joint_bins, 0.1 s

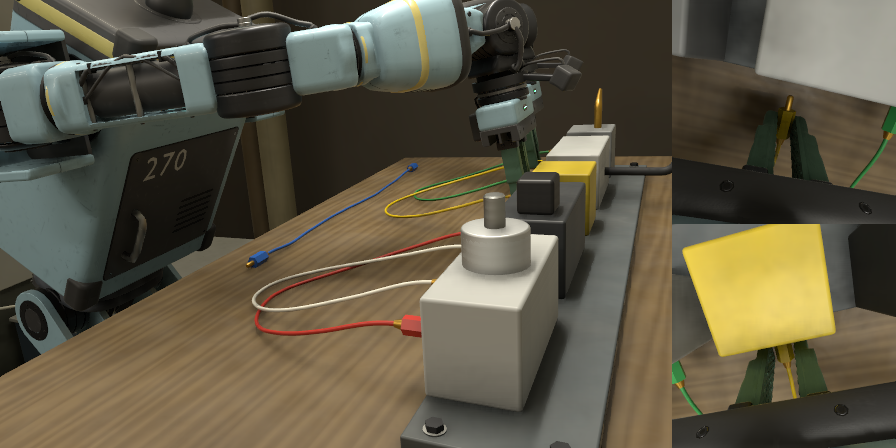R joints 122 -5 -89 49 83 -87 54, 639 35 58, 17 0 -98, 0 -100 0, 20. L joints 122 40 -89 86 85 -86 46, 614 245 58, 18 0 -98, 0 -100 0, 14. Torso joints 376. Base. Camera 804 -784 263, -46 84 -27, 89 45 -9

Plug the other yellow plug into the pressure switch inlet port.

128 128 128 128 128 128 128 75 128 128 128 128 128 128 128 1 128 128 128 128
